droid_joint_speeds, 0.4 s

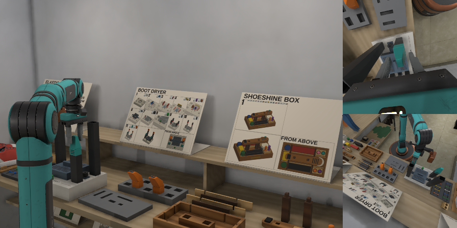R joints -18 1 91 0 88 -52, 639 190 1036, 0 0 -100, -94 33 0, 48. Camera -790 -626 1461, 95 25 -19, 26 -97 0

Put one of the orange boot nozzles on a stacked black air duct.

[0.13, -0.01, -0.14, 0.01, 0.07, 0.33, 0.50]
